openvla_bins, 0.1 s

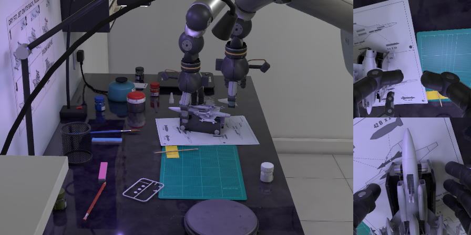R 40 -11 1695, -2 91 41, 28 -39 88, 78, tips 0 -49 145, 23 47 147, 0 47 147, -23 47 146. L 161 -42 1545, -1 88 47, -17 46 -87, 19, tips 0 19 129, 23 -102 129, 0 -17 131, -23 -101 131. Base. Camera 1476, 1 -91 -41

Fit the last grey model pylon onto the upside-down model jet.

128 128 128 128 128 128 139 128 128 128 128 128 128 128 128 128 128 128 128 128 128 128 128 128 128 38 128 128 128 128 128 128 128 128 128 128 128 128 128 128 128
